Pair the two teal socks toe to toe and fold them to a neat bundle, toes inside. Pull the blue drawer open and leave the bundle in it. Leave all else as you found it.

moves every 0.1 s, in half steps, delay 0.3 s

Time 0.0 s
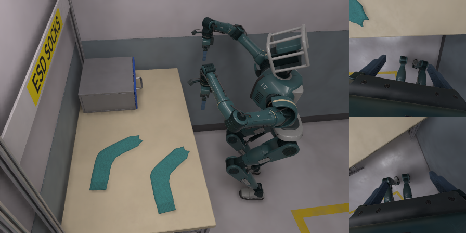C545 R559735625500600500513500599110e614713664 L550748526500600500513500599110e580717461

hold
B501501500
B503504501
B505507502
B507511504
B510514505
B513518506
B515521507
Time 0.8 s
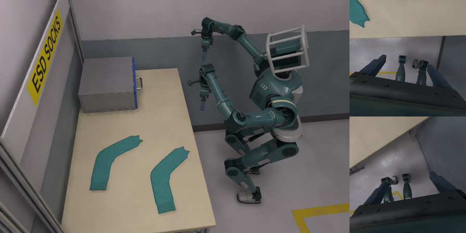C545 R558735623500600500513500599110e613713662 L549748525500600500513500599110e579717460

B517524508
B519527508
B521530509
B522532510
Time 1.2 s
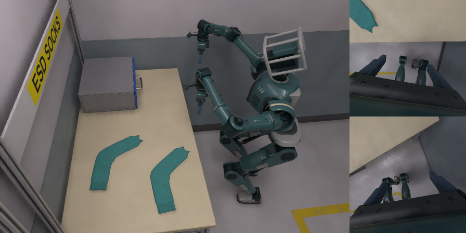C545 R550735615500600500511500599110e605713655 L543748516500600500511500599110e574717451

B523533511
B524535511
B525536512
B527538512
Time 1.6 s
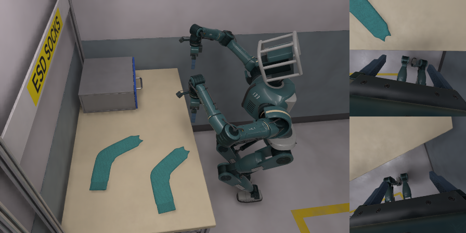C545 R538735600500600500508500600110e591713641 L534748501500600500508500600110e567717437

B527539512
B527539512
B527538513
B527539513
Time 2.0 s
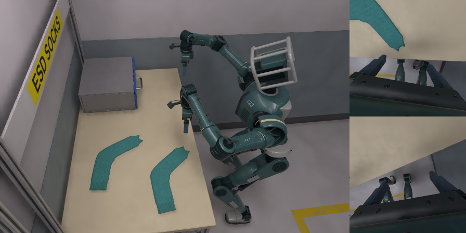C545 R523735581500600500504500600110e575713624 L523748482500600500504500600110e558717419

B527538512
B525537512
B524536512
B523534511
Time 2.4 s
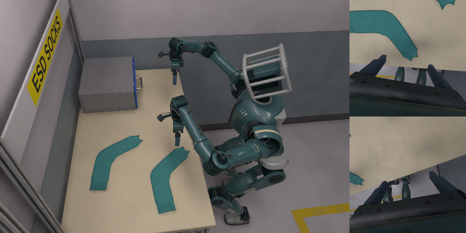C545 R508735560500600500501500600110e558713605 L512748461500600500501500600110e549717400

B523531510
B522530509
B519527508
B517524508
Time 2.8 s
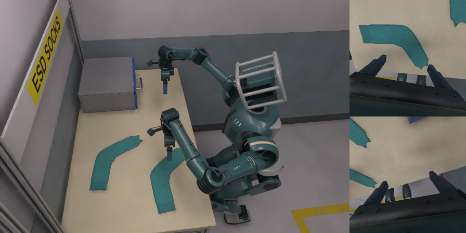C545 R495735539500600500497500600110e544713587 L502748441500600500497500600110e542717381

B515521507
B513519506
B510515505
B508512504
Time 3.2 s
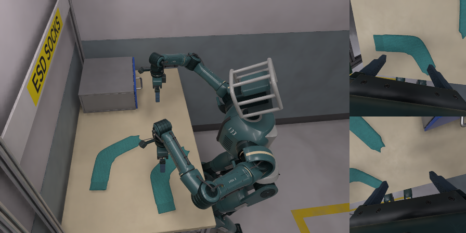C545 R486735524500600500494500600110e533713573 L495748426500600500494500600110e536717367

B506508503
B503504501
hold
hold
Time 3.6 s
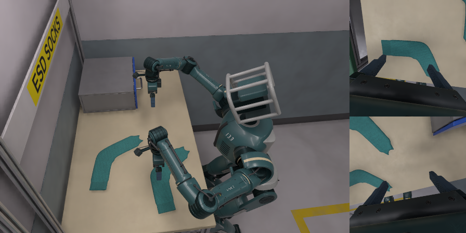C545 R480735515500600500493500600110e527713564 L492748417500600500493500600110e534717359

hold
hold
hold
E501501
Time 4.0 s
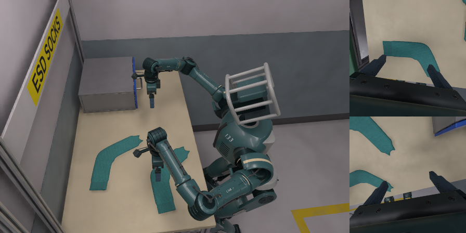C545 R480735514500600500493500600110e526713563 L491748416500600500493500600110e533717358

E515514
E537535
E556553
E556553
E538536
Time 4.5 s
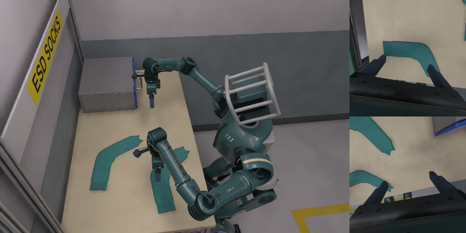C545 R480735514500600500493500600110e526713563 L491748415500600500493500600110e533717358

hold
hold
hold
hold
